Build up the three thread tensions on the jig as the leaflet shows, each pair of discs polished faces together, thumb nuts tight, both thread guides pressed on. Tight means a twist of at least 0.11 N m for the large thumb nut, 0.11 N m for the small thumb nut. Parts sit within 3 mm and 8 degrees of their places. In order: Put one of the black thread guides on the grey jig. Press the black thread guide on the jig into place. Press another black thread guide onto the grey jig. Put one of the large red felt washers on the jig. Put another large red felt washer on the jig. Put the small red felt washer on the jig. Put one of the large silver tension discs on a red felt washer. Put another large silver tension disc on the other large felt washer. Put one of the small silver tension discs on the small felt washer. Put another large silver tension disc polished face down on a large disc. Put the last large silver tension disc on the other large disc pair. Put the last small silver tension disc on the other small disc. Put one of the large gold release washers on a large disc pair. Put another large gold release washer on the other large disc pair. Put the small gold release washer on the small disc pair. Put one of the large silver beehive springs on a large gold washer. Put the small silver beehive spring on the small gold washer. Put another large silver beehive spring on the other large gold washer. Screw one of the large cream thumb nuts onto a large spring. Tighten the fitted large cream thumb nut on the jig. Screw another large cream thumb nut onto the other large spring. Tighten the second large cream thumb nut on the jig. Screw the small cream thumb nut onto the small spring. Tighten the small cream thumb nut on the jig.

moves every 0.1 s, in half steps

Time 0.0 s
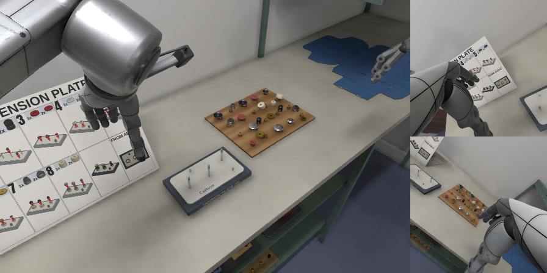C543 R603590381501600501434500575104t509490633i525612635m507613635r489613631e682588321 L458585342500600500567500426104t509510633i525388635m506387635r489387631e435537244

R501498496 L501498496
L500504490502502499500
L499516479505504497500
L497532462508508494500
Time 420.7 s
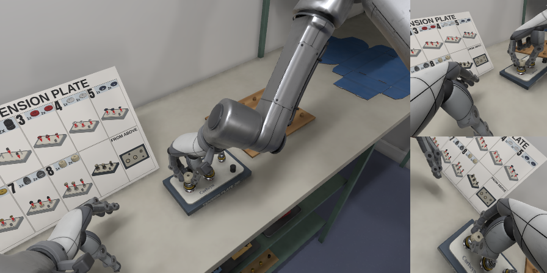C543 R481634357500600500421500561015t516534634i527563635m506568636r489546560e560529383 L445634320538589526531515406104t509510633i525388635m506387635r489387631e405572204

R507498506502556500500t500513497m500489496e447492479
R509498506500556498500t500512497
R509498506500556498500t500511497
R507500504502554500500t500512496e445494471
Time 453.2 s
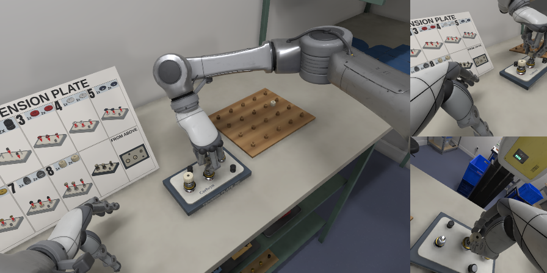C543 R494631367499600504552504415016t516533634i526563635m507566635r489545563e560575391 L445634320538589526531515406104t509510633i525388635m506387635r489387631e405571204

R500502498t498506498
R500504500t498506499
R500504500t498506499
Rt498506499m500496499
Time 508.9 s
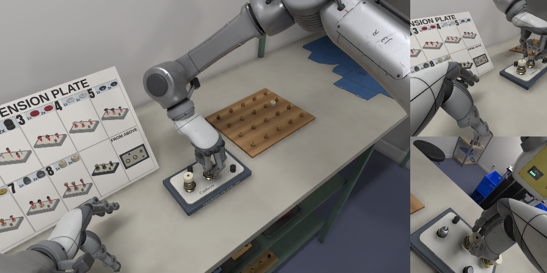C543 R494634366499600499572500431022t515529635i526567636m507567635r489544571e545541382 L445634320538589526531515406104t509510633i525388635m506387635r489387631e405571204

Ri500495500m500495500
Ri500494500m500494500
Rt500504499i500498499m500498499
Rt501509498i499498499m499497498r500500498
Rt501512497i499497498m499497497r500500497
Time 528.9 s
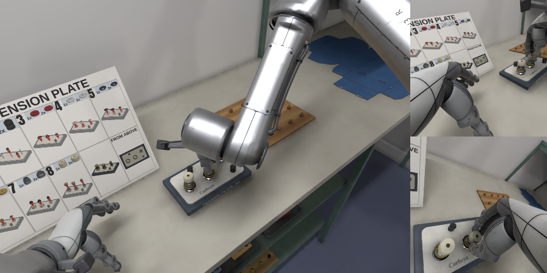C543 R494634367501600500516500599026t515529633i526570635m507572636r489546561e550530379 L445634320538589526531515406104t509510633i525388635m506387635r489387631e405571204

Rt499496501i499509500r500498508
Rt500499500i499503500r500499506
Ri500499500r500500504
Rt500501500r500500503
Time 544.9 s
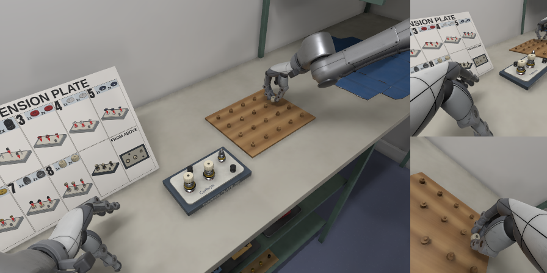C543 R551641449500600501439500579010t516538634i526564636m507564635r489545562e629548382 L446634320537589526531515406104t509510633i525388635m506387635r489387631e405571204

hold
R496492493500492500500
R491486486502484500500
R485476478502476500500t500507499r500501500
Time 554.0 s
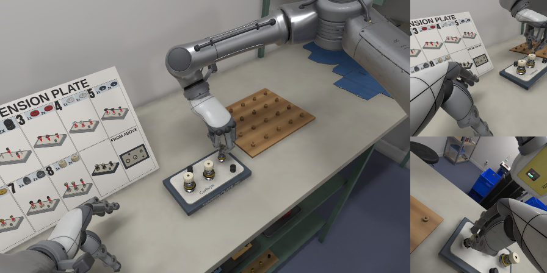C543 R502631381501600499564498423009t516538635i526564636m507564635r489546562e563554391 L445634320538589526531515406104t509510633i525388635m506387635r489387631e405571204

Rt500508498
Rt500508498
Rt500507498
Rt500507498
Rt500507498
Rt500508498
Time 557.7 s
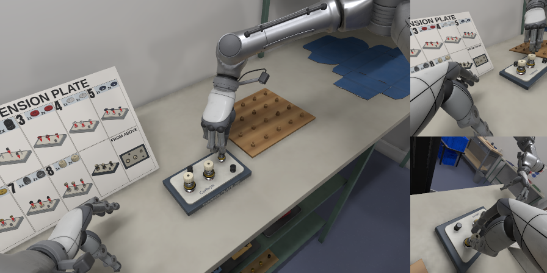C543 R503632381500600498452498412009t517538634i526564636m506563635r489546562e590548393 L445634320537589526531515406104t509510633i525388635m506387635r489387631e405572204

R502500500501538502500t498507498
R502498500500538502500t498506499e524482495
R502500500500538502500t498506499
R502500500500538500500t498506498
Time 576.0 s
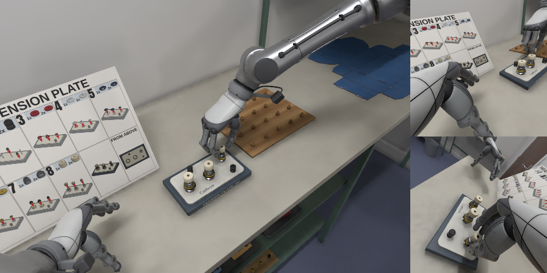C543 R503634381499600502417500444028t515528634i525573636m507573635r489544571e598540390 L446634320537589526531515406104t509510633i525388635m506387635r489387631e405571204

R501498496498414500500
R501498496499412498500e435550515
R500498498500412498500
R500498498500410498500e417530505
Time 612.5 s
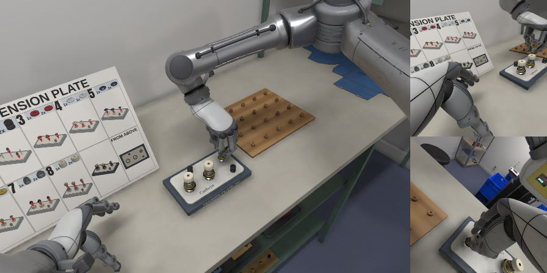C543 R503634381499600499571500430011t516535634i526562635m507562635r489543566e563556391 L445634320538589526531515406104t509510633i525388635m506387635r489387631e405571204

R504498499500536500500t500505499r500501498
R504498499500548500500t500505499e521496505
R502498499500554500500t500506499
R504498499500554500500t500507498i500497499r500501499
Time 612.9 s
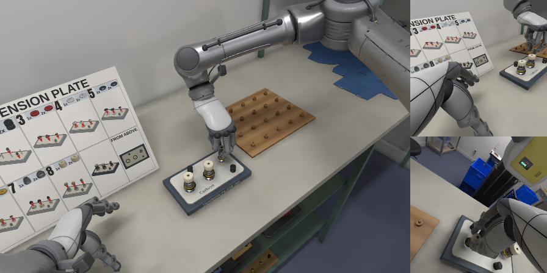C543 R503634380499600499546500411010t516535634i525562635m507562635r489544565e568555392 L445634320538589526531515406104t509510633i525388635m506387635r489387631e405571204

R504498499500554502500t500507498r500501498
R504498499500554502500t500507498e538494505
R504498499500554502500t500507498
R502496499500554500500t500507498m500497498r500501499
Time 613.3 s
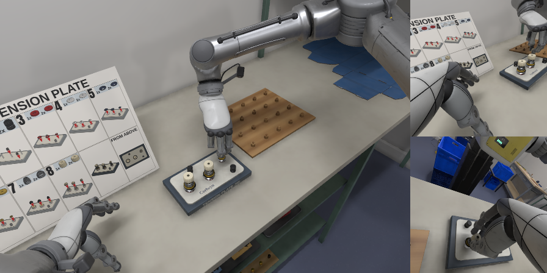C543 R503634380499600500509500400010t516536634i526561635m507562635r489545563e577554393 L445634320538589526531515406104t509510633i525388635m506387635r489387631e405571204

R502498499500556500500
R502498499500554502500e543488500
R502498499500554502500
R502498499500554502500
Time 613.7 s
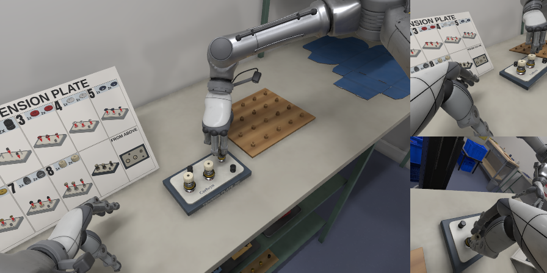C543 R503634381499600501471500404010t516536634i526561635m507562635r489546562e586551393 L445634320538589526531515406104t509510633i525388635m506387635r489387631e405571204

R502498499500556502500e542484496
R505498497500554502500
R505496497500554502500
R502496499500554500500e531472491
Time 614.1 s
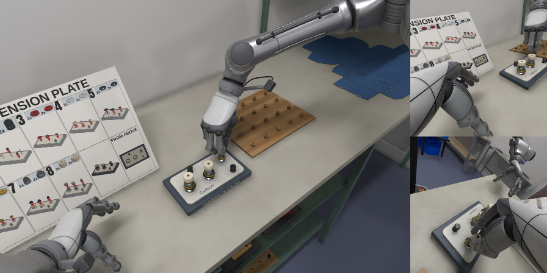C543 R503634381499600500436500423010t516536634i526562635m507562635r489546562e595547392 L445634320538589526531515406104t509510633i525388635m506387635r489387631e405571204

R504498499500554500500
R504498499502554500500e515456487
R502498499501556502500
R502498499501554502500
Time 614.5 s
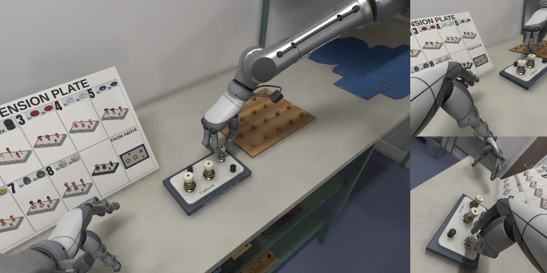C543 R503634381500600501412500453009t516537634i526562635m507563635r489546562e598538389 L445634320538589526531515406104t509510633i525388635m506387635r489387631e405571204

R502498499501550502500e493454484
R503498497500542500500e512492495
R501500494500538500500
R503500497500544502500
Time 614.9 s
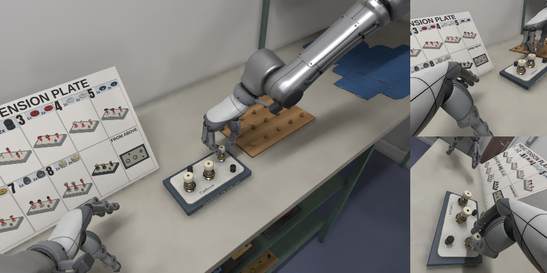C543 R502634381501600501401501484009t516536634i526562635m507562635r489546562e601535388 L445634320538589526531515406104t509510633i525388635m506387635r489387631e405571204

R503498497501552502500
R503498497501554502500
R503498497501554502500
R503498497501556502500
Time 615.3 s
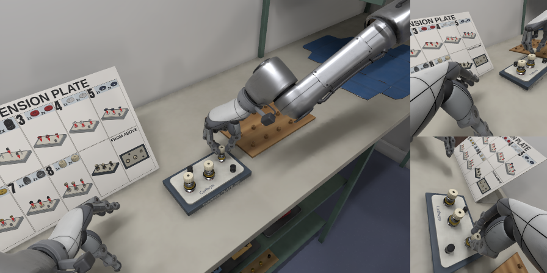C543 R503634381501600501401501516009t516537634i526562635m507563635r489546562e608548390 L446634320537589526531515406104t509510633i525388635m506387635r489387631e405571204

R502498499501556502500
R502498499500554500500e475518509
R503498497500554500500
R500500498502554500500t500505498i498495498m500496499
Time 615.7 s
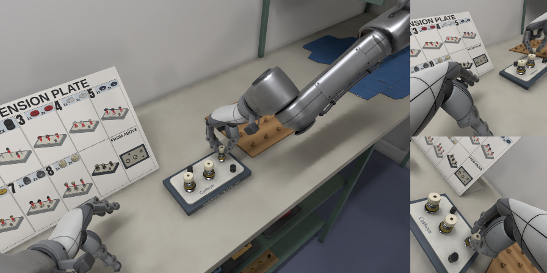C543 R503634381500600500415500553009t516537634i526562636m507563635r489546562e605553392 L445634320537589526531515406104t509510633i525388635m506387635r489387631e405571204

R500500498502554500500
R500498498500554498500e444504509
R500498498500554498500
R500498498500554498500
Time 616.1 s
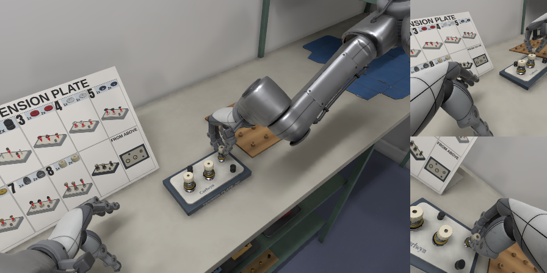C543 R503634381500600500446500584010t516536633i526562635m507562635r489546562e596555393 L445634320537589526531515406104t509510633i525388635m506387635r489387631e405571204

R500498498500554498500
R502498499500554498500e436500501
R502498499502554499500
R502498499502554499500
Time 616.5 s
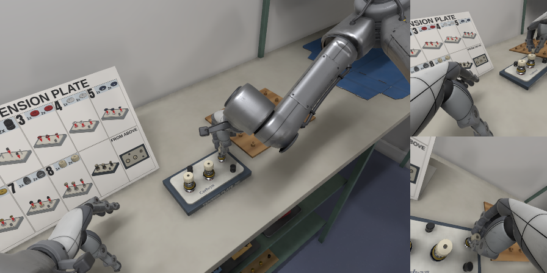C543 R503634381500600500477500597010t516536633i526562635m507562635r489546562e584555394 L445634320537589526531515406104t509510633i525388635m506387635r489387631e405571204

R502498499500552498500
R503498497500542498500
R503498497500530498500
R501498496500516498500
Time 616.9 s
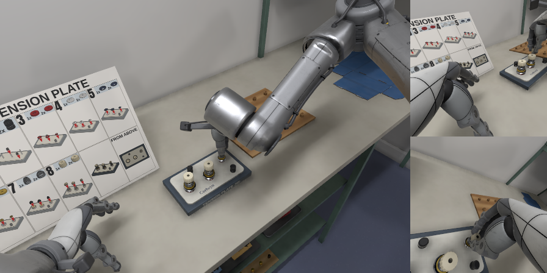C543 R503634381500600500510500599010t516536633i526562635m507562635r489546562e576557394 L445634320537589526531515406104t509510633i525388635m506387635r489387631e405571204

Re488494499
hold
hold
R502498499t500505499i499497499m500498499
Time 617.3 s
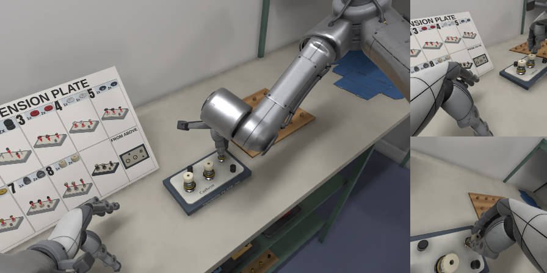C543 R503634381501600500515499599010t516536633i526562635m507562635r489546562e574556393 L445634320538589526531515406104t509510633i525388635m506387635r489387631e405571204

Rt500501500i500499500m500499500
Rt500499500i500501500m500501500
hold
Rt500499500i500501500m500501500
Rt500499500i500501500m500501500
Rt499497500i500503500m500503500
Rt499493500i500509499m500509499r500499503
Ri499509500m500510500r500498505
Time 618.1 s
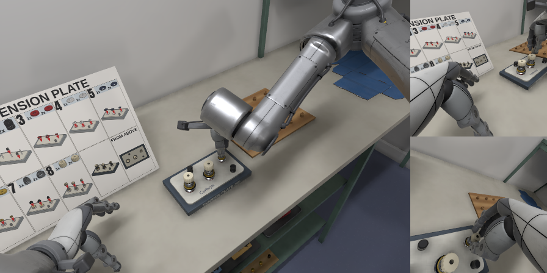C543 R503634381501600500515499599022t515530634i526569635m507569635r489546564e574556393 L445634320537589526531515406104t509510633i525388635m506387635r489387631e405571204

Rt499497500i500506500m500506500r500499506
R502498499500496500500r500499505
R502498499500480500500t500500501r500499504
R502500500500460500500r500499503
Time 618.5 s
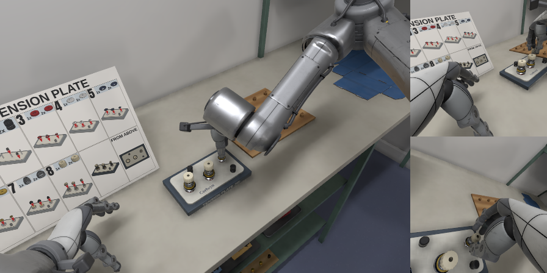C543 R503634381502600501505499600028t515528634i526573635m507573635r489544570e576556394 L445634320538589526531515406104t509510633i525388635m506387635r489387631e405571204

R504500501500438502500
R504500499500422502500e580496502
R504498501500414502500
R502498500500412502500
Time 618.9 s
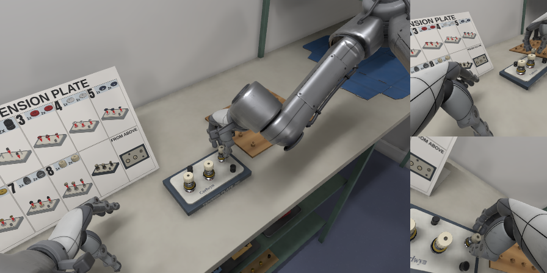C543 R503634381501600501459500591028t515528634i526573635m507573635r489544571e590555394 L446634320538589526531515406104t509510633i525388635m506387635r489387631e405571204

R502498499500412502500
R502498499500412502500e577484487
R502496500498410501500
R502496500498410501500
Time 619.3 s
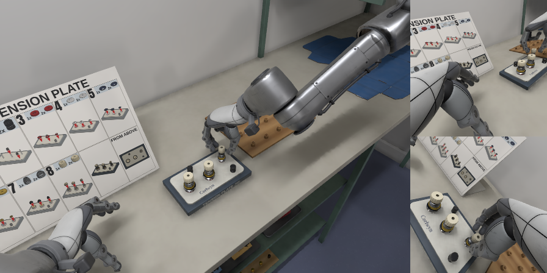C543 R502634381502600502409501542028t515528634i526573635m507573635r489544571e605552392 L446634320537589526531515406104t509510633i525388635m506387635r489387631e405571204

R502498499498412501500
R502498499498416501500e486438489
R500496500498434501500
R500494502500454502500
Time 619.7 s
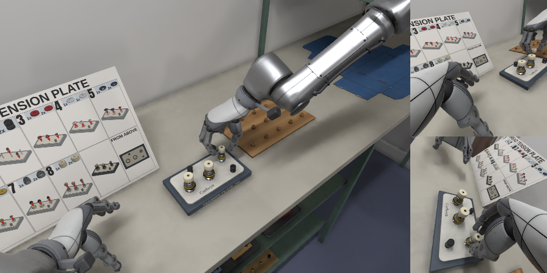C543 R503634381500600501400500490028t515528634i526573635m507573635r489544571e605541389 L445634320537589526531515406104t509510633i525388635m506387635r489387631e405571204

R500498500500466502500
R501496502500470500500
R502498500500470500500e460470495
R500498500502460499500
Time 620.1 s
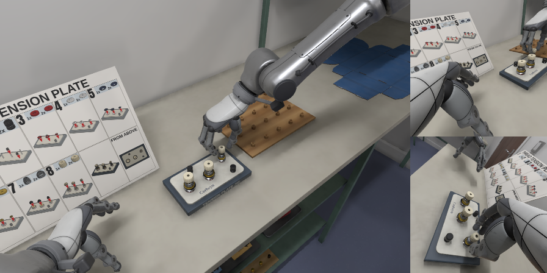C543 R502634381499600501405499468028t515528634i526573635m507573635r489544571e597531387 L445634320538589526531515406104t509510633i525388635m506387635r489387631e405571204

R503500497500442498500
R503498497499430498500
R503498497498420500500e470568522
R501498496498414500500
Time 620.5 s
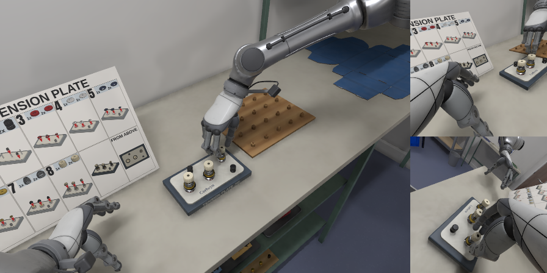C543 R503634381498600501433500426028t515528634i526573635m507573635r489544571e597545391 L446634320537589526531515406104t509510633i525388635m506387635r489387631e405571204

R501498496499412498500
R501498496500412498500e423538511
R502500499500412498500
R502500499500412498500e414524500
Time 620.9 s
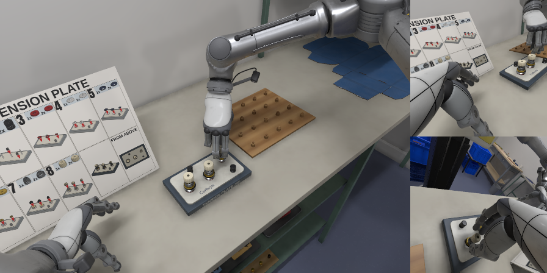C543 R503634381497600500490499401028t515528634i526573635m507573635r489544571e584553394 L445634320537589526531515406104t509510633i525388635m506387635r489387631e405571204

R502500499501412496500
R500498498503410497500e417516493
R500498500503412497500
R502498499502416499500e429498487
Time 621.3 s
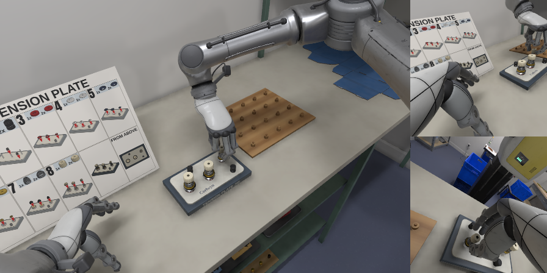C543 R503634380498600498550499413028t515528634i526573635m507573635r489544571e569556393 L445634320538589526531515406104t509510633i525388635m506387635r489387631e405571204

R504500501502432499500
R502496500502452499500
R502498500503476497500
hold
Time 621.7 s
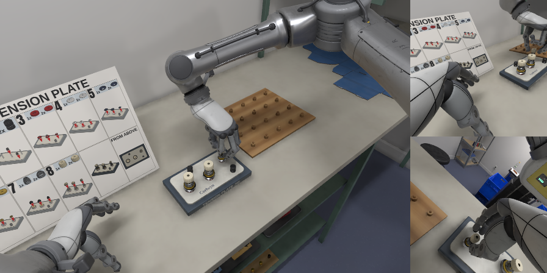C543 R503634380499600498573500431028t515528634i526573635m507573635r489544571e562555391 L445634320538589526531515406104t509510633i525388635m506387635r489387631e405571204

hold
Rt500501500
Rt501505500i500497500m500496500
Rt501506500i500496500m500495500
Ri500496500m500495500
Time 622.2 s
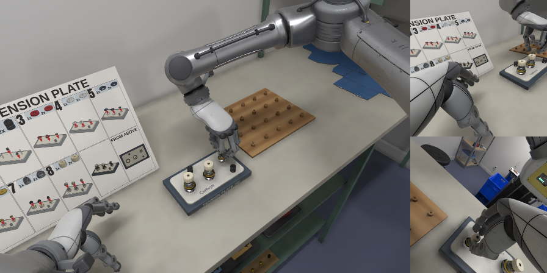C543 R503634380500600499573500431024t515531635i526572635m507571635r489544571e562555391 L445634320538589526531515406104t509510633i525388635m506387635r489387631e405571204

Rt501505500i500496500m500495500
Rt501505500i500496500m500495500
Rt500500499i500496500m500495500
Rt500499499i500495500m500495500
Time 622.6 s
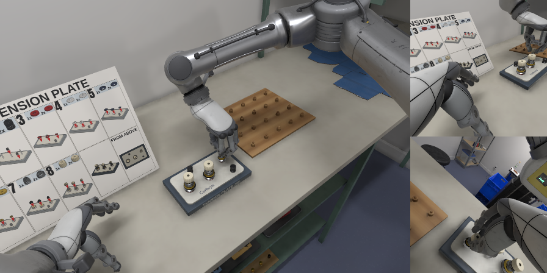C543 R503634381500600499573500431014t516535635i526566635m507564635r489544571e562555391 L445634320538589526531515406104t509510633i525388635m506387635r489387631e405571204

Ri500495500m500495500
Ri500495500m500500499
Ri500495500m500501499
R502498500500508502500i499499500m500498499
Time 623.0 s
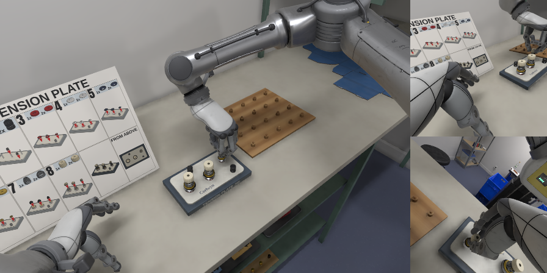C543 R503634380500600499573500431013t516533634i526562636m507562635r489544571e562555391 L445634320537589526531515406104t509510633i525388635m506387635r489387631e405571204

R502498500500520502500t500505499i499498499m500495499r500500499e504494499
R502498500500534500500t500505499r500500497
R502498499500546500500
R502498499500552500500t500505499i499497499m499496498r500500497
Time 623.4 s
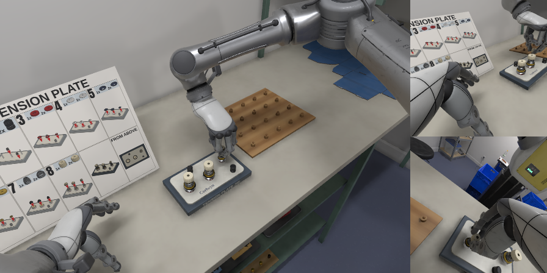C543 R503634380500600499560500420011t516535634i526561636m507562636r489544569e565554391 L445634320537589526531515406104t509510633i525388635m506387635r489387631e405571204

R502500499500554500500t500505499m499495498r500500497
R502498500500554502500t500506499r500500497e534496506
R502498500500556502500t500507498r500500497
R502498500500556502500t500506499r500501497
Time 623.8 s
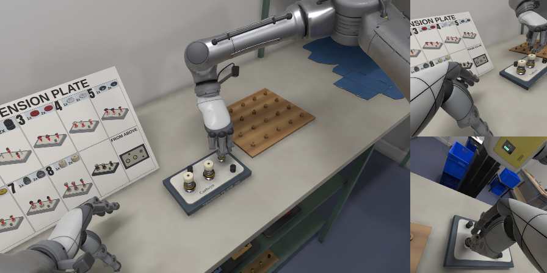C543 R503634380499600500520500402010t516535634i526561636m506561635r489544565e573553393 L445634320537589526531515406104t509510633i525388635m506387635r489387631e405571204

R502500499500554502500t500507498i499496498r500501497
R502500499500554502500t500507498m500495498e541490501
R502498499500556500500t500508498r500501498
R502498500500556500500t500507498
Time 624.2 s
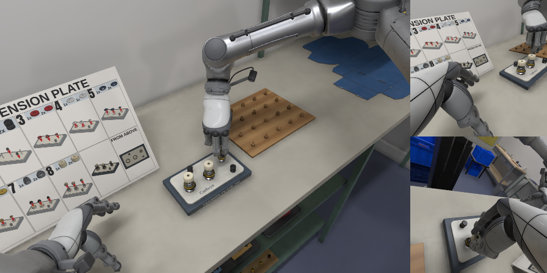C543 R502634380499600501480500402009t516535634i525561635m506560635r489545562e583551393 L445634320538589526531515406104t509510633i525388635m506387635r489387631e405571204

R502498499500554502500t500508498i499496499r500501498
R502498499500554502500t500508498r500501499e540482497
R504498499500554502500t500508498
R504500499500556502500t500508498
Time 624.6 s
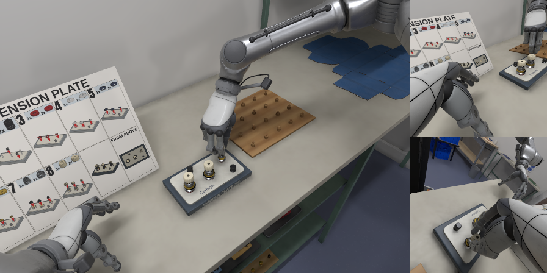C543 R502634380500600500448500414009t516535634i525561635m506560635r489546560e591547392 L446634320538589526531515406104t509510633i525388635m506387635r489387631e405571204

R504500499500556502500t499508498e529472490
R504500499500554500500t499508498
R504500499502554500500t499508498
R502500499502554500500t499508497
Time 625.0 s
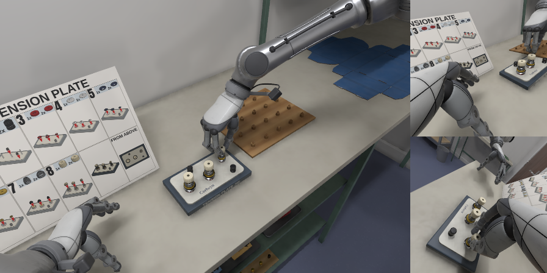C543 R502634381500600501416500445009t516536634i526561635m506560635r489546561e597539390 L445634320538589526531515406104t509510633i525388635m506387635r489387631e405571204

R502500500502556500500t499508497
R503500507502548500500t499508498e462422470
R502498500501534502500t499507498e472450479
R504500493500522500500t499507498
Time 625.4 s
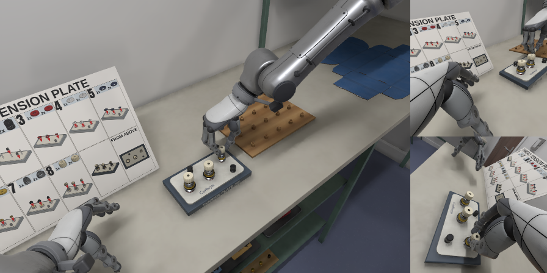C543 R502634381500600501403500476009t516536634i526562636m506560635r489546561e593526385 L445634319538589526531515406104t509510633i525388635m506387635r489387631e405571204

R506500493500518500500t499507498
R507500497500522502500t499509498
R507498497501530502500t499509498
R505500497502542500500t498508498
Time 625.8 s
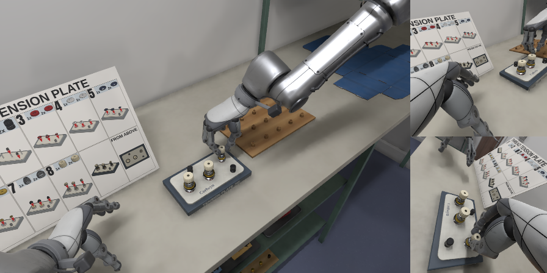C543 R502634381500600501400500492009t516536634i526562635m506561636r489546561e603537388 L445634320537589526531515406104t509510633i525388635m506387635r489387631e405571204

R502500499500550500500t498507498m500493497
R502500499500554502500t498507498
R502498499501556502500t498507498
R502498499502556500500t498507498
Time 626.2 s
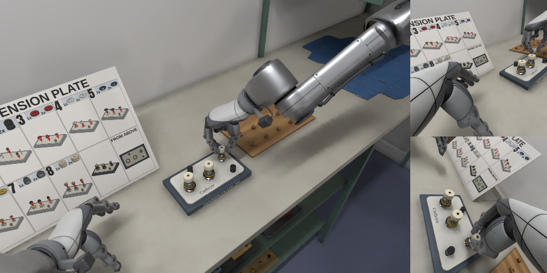C543 R502634381500600501404500529010t516536634i526562635m507561636r489546561e608549390 L445634320537589526531515406104t509510633i525388635m506387635r489387631e405571204

R502498499502550500500t498507498
R502498499502538500500t498507497
R503498497500524500500t498508497
Rt498508497
